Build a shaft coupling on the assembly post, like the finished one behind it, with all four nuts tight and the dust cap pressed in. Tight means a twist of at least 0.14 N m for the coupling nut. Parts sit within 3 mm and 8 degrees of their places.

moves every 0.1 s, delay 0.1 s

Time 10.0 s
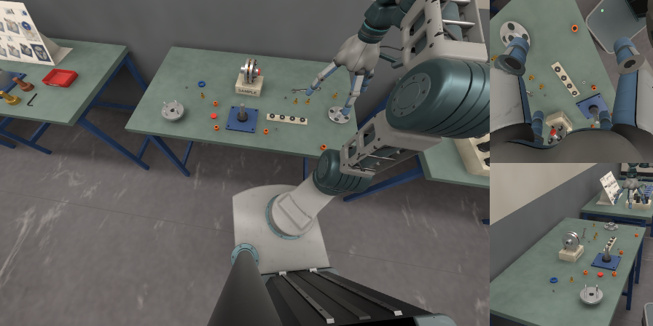C565 R578598364500600500400500492160t500407658i593500658m500593658r407500658e570542293

hold
B501500504
B503500516
B506500532
R498500501 B509500547
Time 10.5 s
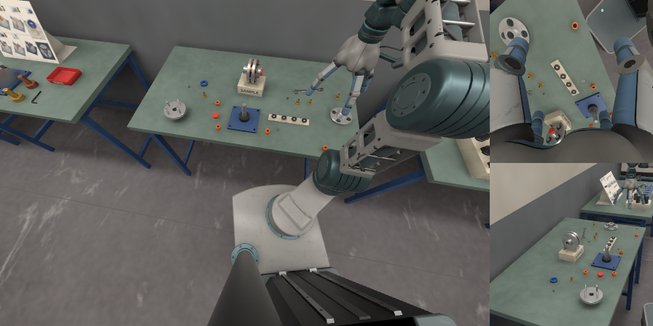C565 R578598364500600500400500492160t500407658i593500658m500593658r407500658e570542293

B512501557
B513501566
B514501570
B514501571
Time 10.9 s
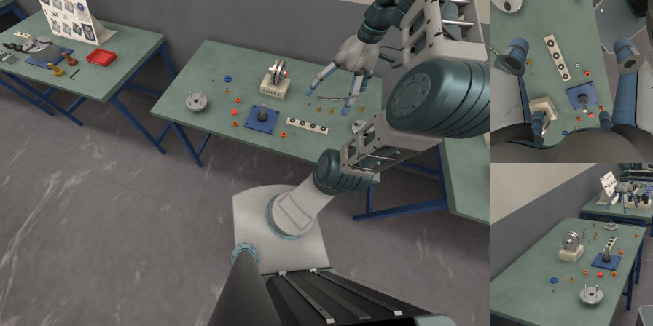C565 R578598364500600500400500492160t500407658i593500658m500593658r407500658e570542294

B514501568
B513501562
B511501552
B508500539
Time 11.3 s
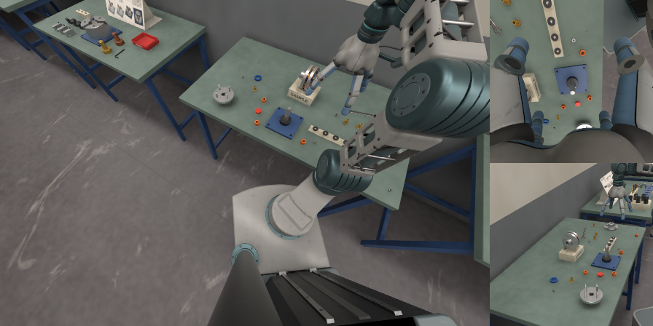C565 R578598364500600500400500492160t500407658i593500658m500593658r407500658e571542292

B505500525
R501500499 B503500509
B507500492
B517500473
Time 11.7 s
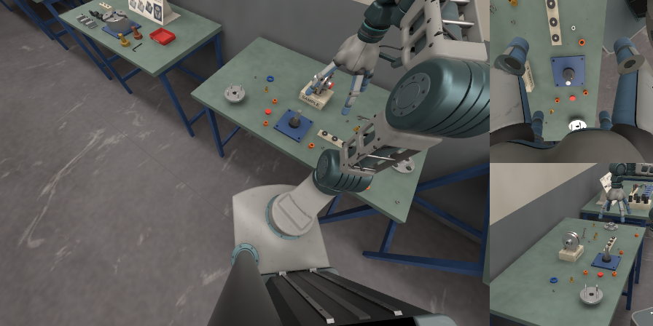C565 R578598364500600500400500492160t500407658i593500658m500593658r407500658e570542294

R501501502 B528499456
R502502502 B536498443
B541498436
B542497436
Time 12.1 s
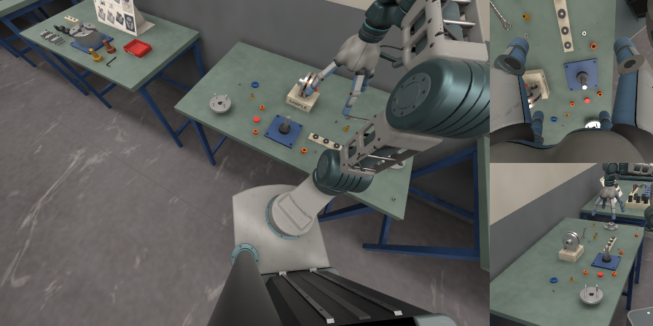C565 R578598364500600500400500492160t500407658i593500658m500593658r407500658e569542292

B540498440
B534498450
B524499466
R499499499 B512500483
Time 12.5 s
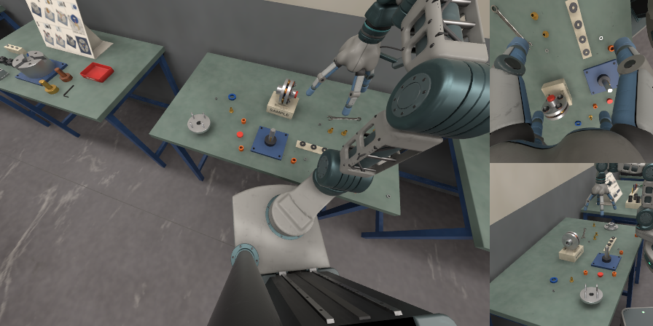C565 R578598364500600500400500492160t500407658i593500658m500593658r407500658e570542292

hold
hold
R499499500
hold
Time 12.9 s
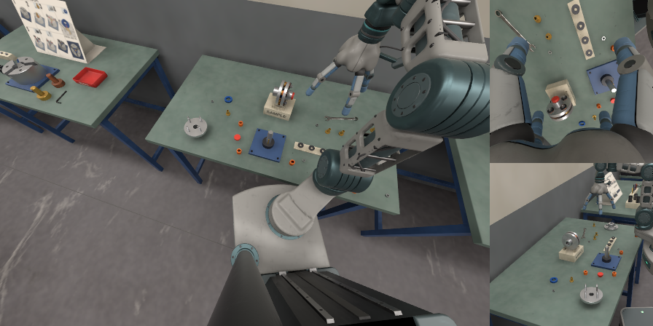C565 R578598364500600500400500492160t500407658i593500658m500593658r407500658e570542293

hold
hold
hold
R492502501t500508500i492500500m500492500r508500500e489500500
R484504501t500512500i488500500m500488500r512500500e482501498
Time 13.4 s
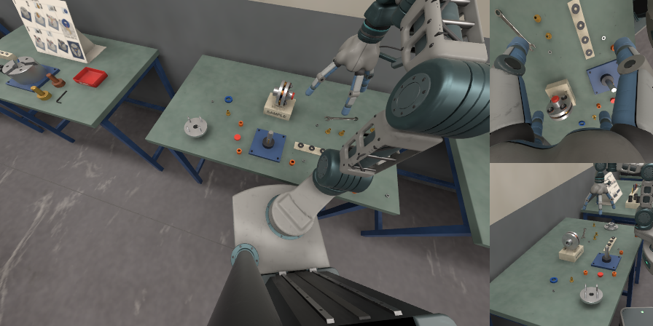C565 R578598364500600500400500492160t500407658i593500658m500593658r407500658e568542293

R477506501t500511500i489500500m500489500r511500500e484501497
R466508501t500503500i495500501m500495501r505500501e486501498
R455512502t500515502i477500503m500477503r523500503e487501500
R446515503t500505501i493500501m500493501r507500501
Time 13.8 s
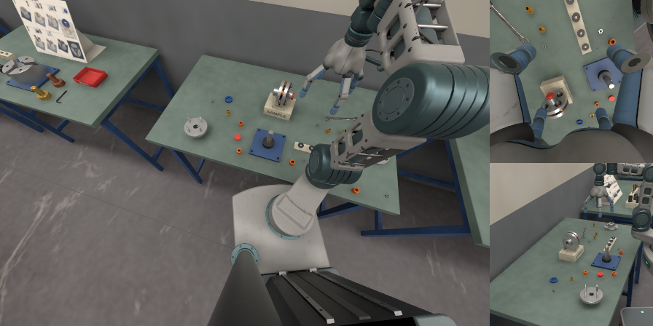C565 R568601364500600500400500492144t500418658i582500658m500582658r418500658e563542293

R444515503t500518501i474500501m500474501r526500501
R445515502t500494498i509500497m500509497r491500497
R445515502
R445516503
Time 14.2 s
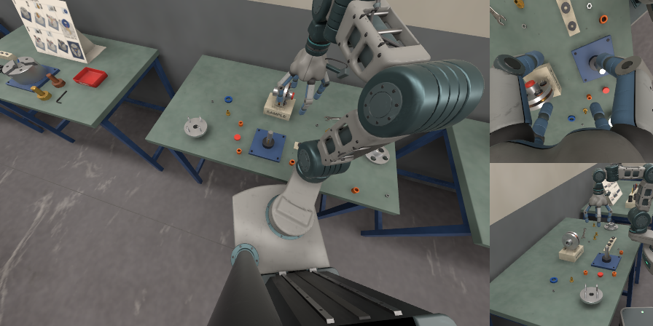C565 R542608366501600500400501492120t500428659i568500660m500568660r432500660e557543296

R446516503
R446516503
R445515503
R445515503i501500500m500501500r499500500
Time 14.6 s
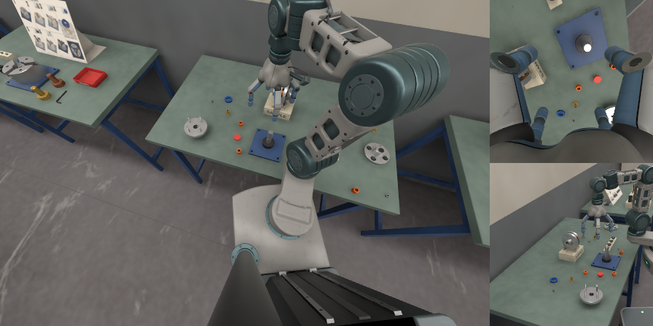C565 R522614367501600500400501492138t500421657i578500657m500578657r422500657e552542302

R445515503
R446516503
R445516503
R445516503
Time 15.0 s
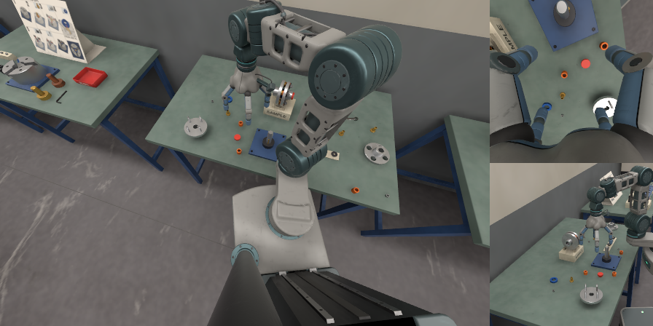C565 R496622368501600500400501492139t500421657i579500657m500579657r421500657e536542313

R445515503
R446515503
R446516503
R446517503
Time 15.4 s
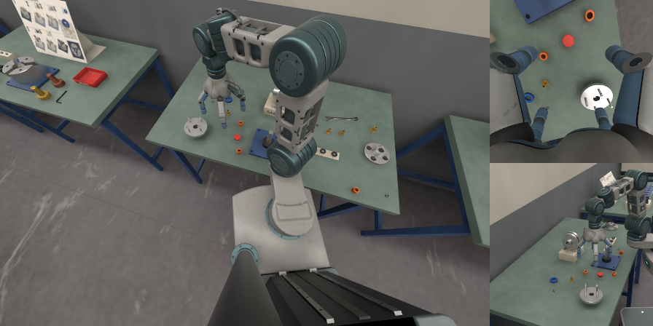C565 R475627369501600500400501492139t500421657i579500657m500579657r421500657e524544320

R446517503
R448518503
R452519503
R463518503
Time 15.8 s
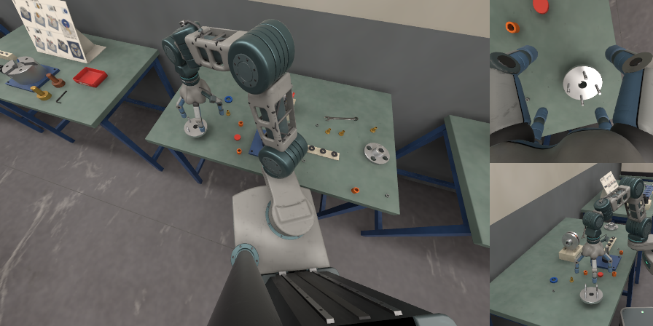C565 R450636370501600500400501492139t500421657i579500657m500579657r421500657e501550328

R476515502
R490508501
hold
R500500501
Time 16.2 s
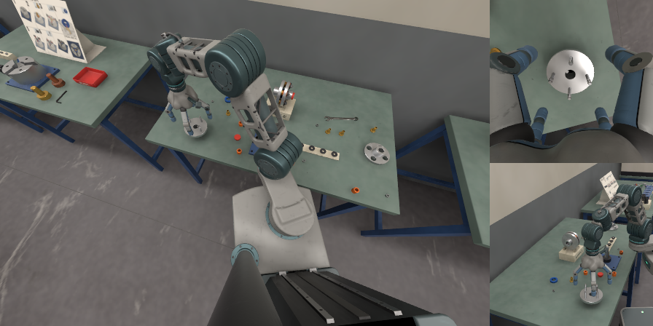C565 R441641371501600500400501492139t500421657i579500657m500579657r421500657e495553330

hold
hold
R500504502t500505500i495500500m500495500r505500500
R500510505
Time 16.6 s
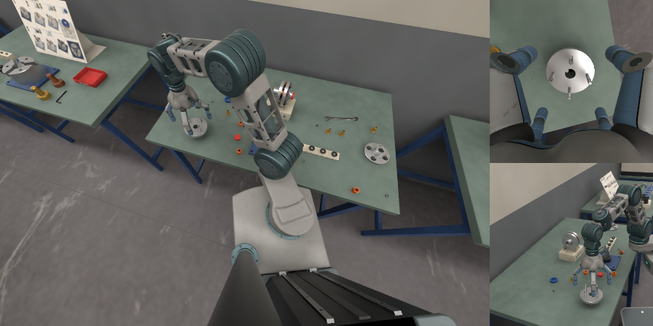C565 R441641371500600500400500492139t500421657i579500657m500579657r421500657e495553330

R500518504t500505500i495500500m500495500r505500500
R500523502t500504500i495500500m500495500r505500500
R500526500t500509501i487500501m500487501r513500501
R500527500t500502500i497500500m500497500r503500500
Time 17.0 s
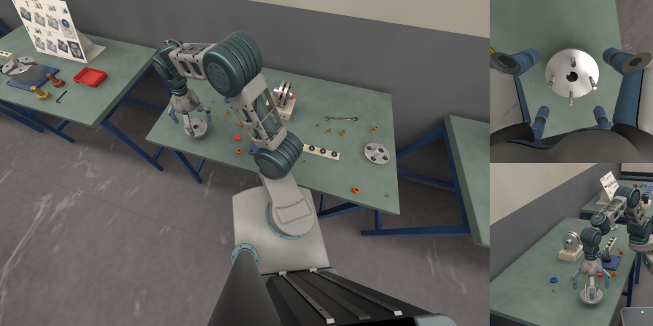C565 R441649373500600500400500492127t500427657i573500657m500573657r427500657e493556332

R500524500
R500519499
R500511499
hold
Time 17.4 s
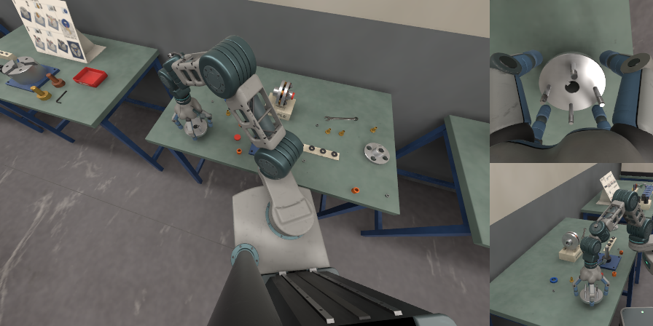C565 R441659372500600500400500492122t500429657i570500658m500570658r430500658e490559334

Ri501500500m500501500r499500500
R501499500
Rt500506500i494500500m500494500r506500500
Rt500504500i495500500m500495500r505500500
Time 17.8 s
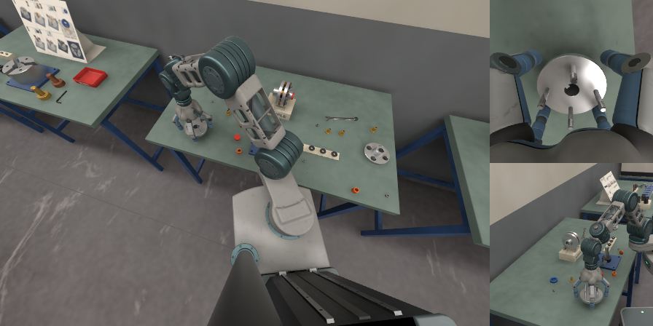C565 R441659373500600500400500492123t500429657i571500658m500571658r429500658e491559334

Rt500515500i477500500m500477500r523500500
Rt500505500i495500500m500495500r505500500
Rt500505500i501500500m500501500r500500499
Rt500512499i481500498m500481498r519500498
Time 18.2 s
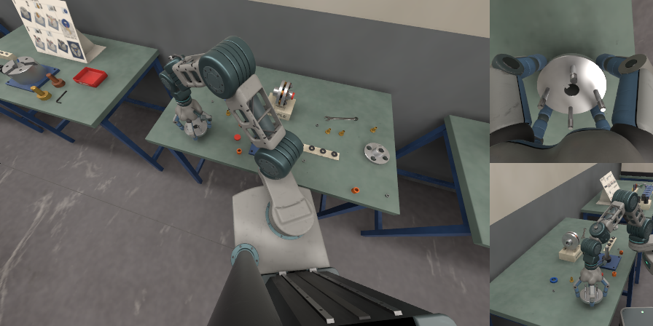C565 R441659373500600500400500492109t500437657i565500658m500565658r436500657e491559334

Rt500526496i459500492m500459492r541500492
Rt500536492i444500483m500443483r555500483
Rt500533493i448500485m500448485r551500485
Rt500529495i454500489m500454489r545500489
Rt500525496i460500491m500459491r540500491
Rt500522497i464501493m500463493r536501493
Rt500520497i466501494m500466494r533501494
R500498500t500519498i469501495m500468495r531501495
R500494500t500518498i469501495m500469495r530501495
R502488500500501500500i469501495r530501495
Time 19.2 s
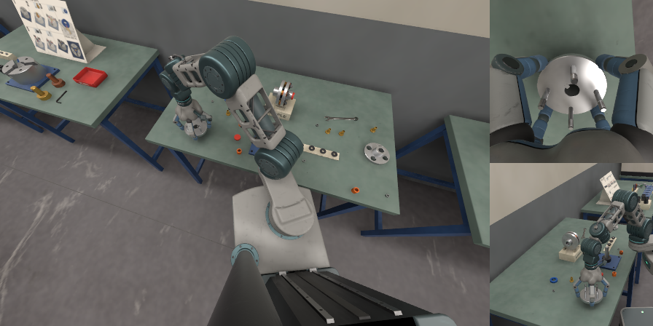C565 R441659372500600500400500492105t500439657i563500658m500563657r438500657e491558334

R511482498500508500500i469501495r531501495
R521481495500516500500i468501495m500468495r531501495
R527481494500519500500i468501495r531501495
R529483493500519500500i469501495r531501495
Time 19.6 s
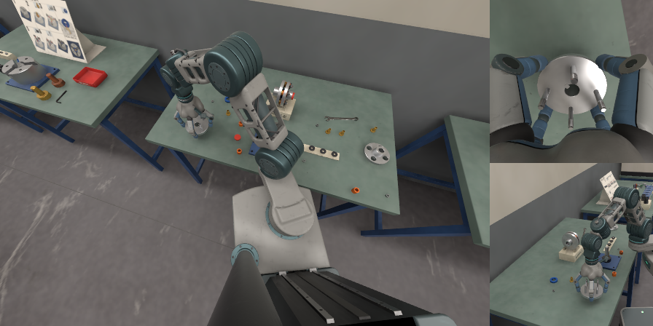C565 R445654372500600500400500503105t500439657i563500658m500563657r438500657e495555332

R530486493500520500500i469502495r531501495
R530487493499520500500i468502495r531502495
R530487493499519500500i468502495r531502495
R530488493499519499500i468502495r531502495
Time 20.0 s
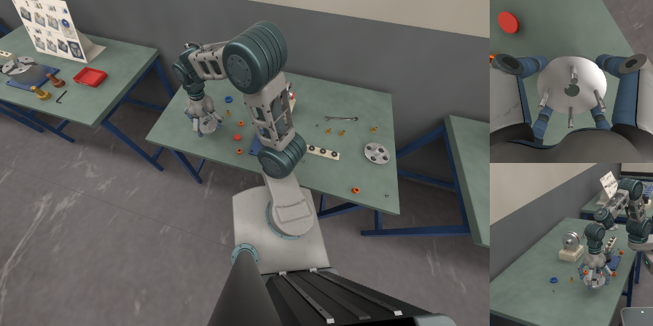C565 R459647368499600500406499535105t500439657i563500658m500563657r438500657e509547326

R530488493500519499500i468502495r531502495
R531488493500519500500i469502495r531502495
R531488493500519500500i469502495r531502495
R531488493499520499500i468502495r531502495
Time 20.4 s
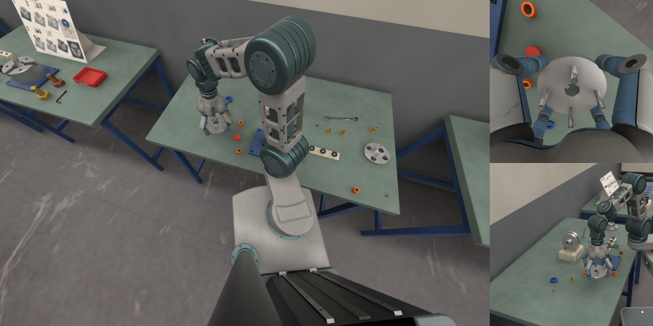C565 R470643366500600501418499557105t500439657i563500658m500563657r438500657e517544321

R530488493499520499500i468502495r531502495
R530489493499519500500i468502495r531502495
R530489493500519500500i469502495r531502495
R530488493500519500500i469503495r531503495
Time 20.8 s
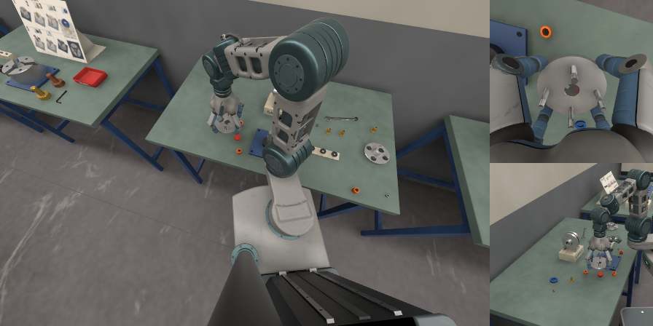C565 R483639363500600500438500579105t500439657i563500658m500563657r438500657e527542314

R530488493500519499500i468503495r531503495
R531488493500519499500i468503495r531503495e523500484
R531489493499520500500i468503495r531503495e522501483
R531489493499519500500i469503495r531503495e520502481
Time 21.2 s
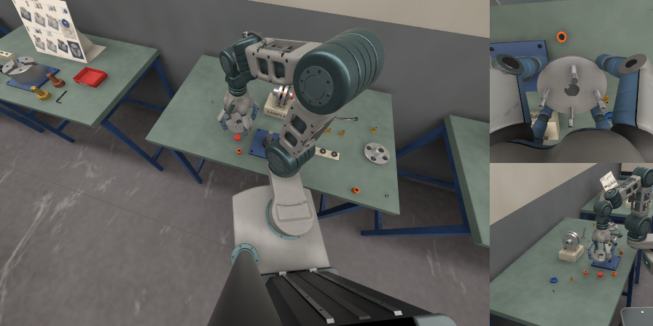C565 R498634359500600500466500594105t500439657i563500658m500563657r438500657e539542304

R530489493500519500500i469503495r531503495
R529489493500519500500i468503495r531503495
R531490493500520500500i468503495r531503495
R531490493499519499500i468503495r531503495
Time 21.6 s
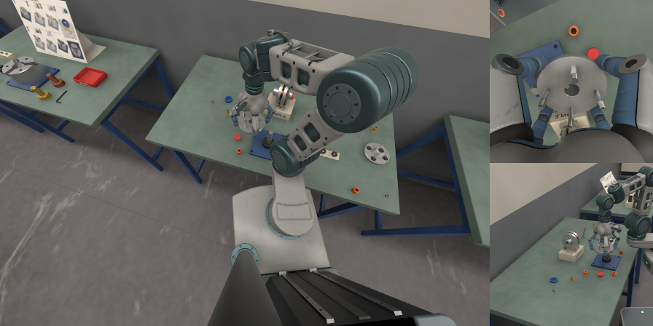C565 R509631357499600500491500600105t500439657i563500658m500563657r438500657e545543298

R531491492499519499500i469503495r531503495
R530492493500518500500i469503495r531503495
R527496494500513500500i468504495r531504495
R522500495500507499500i468504495r531504495
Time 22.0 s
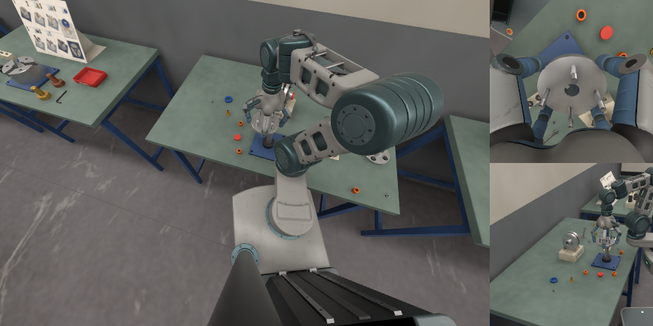C565 R522627354500600500519500598105t500439657i563500658m500563657r438500657e549546289

R513501497500503499500i468504495r531504495
Ri469504495r531504495
Ri469504495m501468495r531504495
Ri468504495m501468495r531504495
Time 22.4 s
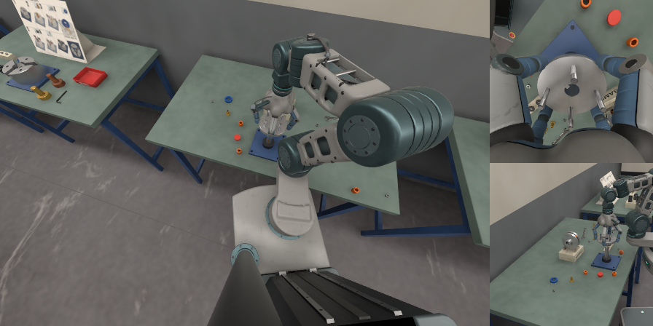C565 R528628352500600500526500597105t500439657i563500658m500563657r438500657e551547285

R499499500i468504495m501468495r531504495
R499503498i469504495m501468495r531504495
R499507497500501500500i469504495m501468495r531504495
R500511497i469504495m501468495r531504495
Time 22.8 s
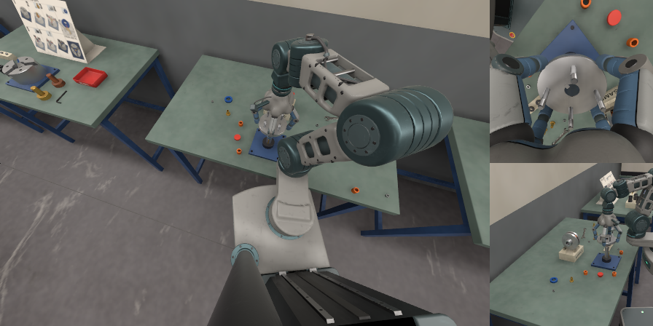C565 R528629352500600500526500597105t500439657i563500658m500563657r438500657e551547285

R500513499i468504495m501468495r531504495
R500514500i468504495m501468495r531504495
R500515500i469504495m501468495r531504495
R500515500i469504495m501468495r531504495e501497509
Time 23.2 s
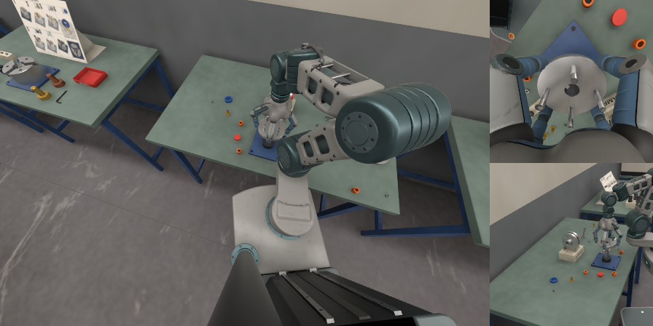C565 R528635351500600500527500596105t500439657i563500658m500563657r438500657e550546288

R500514500i468504495m501468495r531504495e511495514
R500514500i468504495m501468495r531504495e517495517
R500515499i468504495m501468495r531504495e515495517
R500515500i468505495m501468495r531505495e510496516
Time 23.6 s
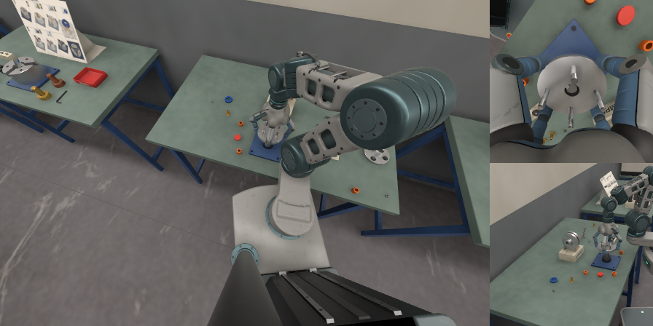C565 R528642351501600500527500596105t500439657i563500658m500563657r438500657e553544293

R500514500i469505495m501468495r531505495e506497516
R500513500i468505495m501468495r531505495e503498514
R500512500i468505495m501467495r531505495e501498512
R500507500i468505495m501467495r531505495e501499507
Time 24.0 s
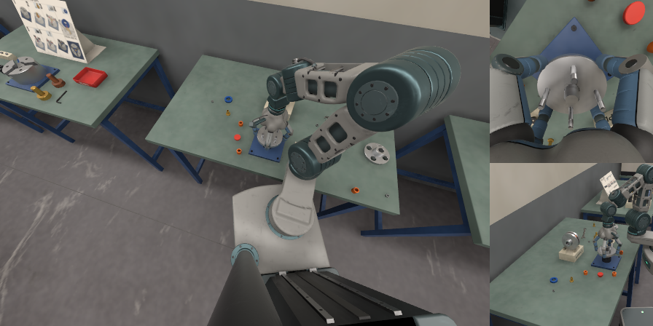C565 R528649351500600500527500596105t500439657i563500658m500563657r438500657e556542301

Ri468505495m501468495r531505495e501500502
Ri469505495m501468495r531505495
R500500500i468505495m501468495r531505495
R500501500t500516499i475503497m501474497r525503497
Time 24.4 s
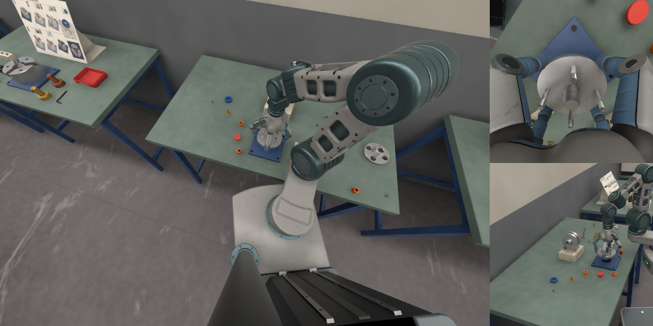C565 R528650351500600500527500596105t500439657i563500658m500563657r438500657e556542301

Rt500511501i486504500m501479499r516504500
Rt500496504i513503503m500496504r486503503
Rt500477503i539501496m500515504r464501497
Rt500472500i551500487m500524501r445500484
Ri544500482m500528497r450500479
Rt500487497i526500486r472500485
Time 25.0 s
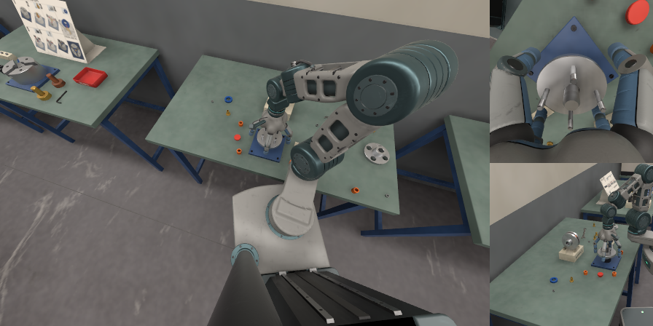C565 R528651351500600500527500596136t500419661i594500657m500574661r408500657e556542301

Ri515500489r487500491
Rt500497499i509500493r494500495
R500498500t500505500m500495500
R500488500t500512500m500489500e508501494
